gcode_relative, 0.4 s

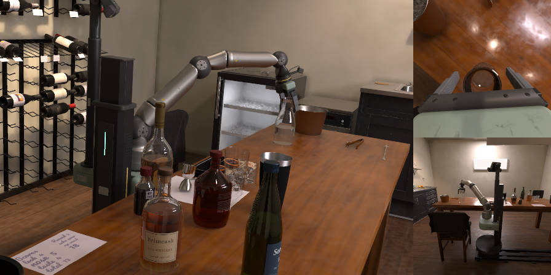R 540 -502 946, 27 -26 -93, -70 -71 0, 110. Base. Camera -1734 -1134 1331, 88 40 -24, 43 -90 8

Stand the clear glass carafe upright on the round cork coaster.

G91 G1 X0.0 Y-0.2 Z-0.3 A0.0 B0.0 C0.0 S57.6
